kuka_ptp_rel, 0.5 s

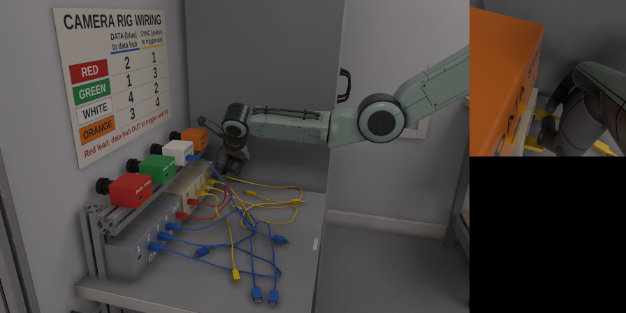R joints -18 46 45 -33 -77 110, 829 127 40, 35 19 -92, 17 -98 -14, 0, tips 21 43 128, 25 69 131, 8 54 76, -13 52 67. Torso joints 631. Camera 197 963 512, 53 -77 -36, -83 -56 0

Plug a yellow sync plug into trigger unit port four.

PTP_REL {A1 -0.32, A2 3.51, A3 -6.69, A4 -0.53, A5 2.27, A6 2.01}
